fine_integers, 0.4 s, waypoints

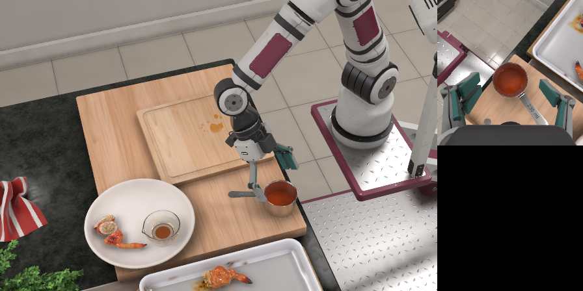R 622 231 120, -32 41 -86, 79 62 0, 108. Camera 1022 1238 1445, -17 -65 -74, -96 28 -3
62246,23052,11993,-11555,-23678,-3208,10795

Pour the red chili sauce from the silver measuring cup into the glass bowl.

61581,23961,7879,-11721,-23657,-3231,10774
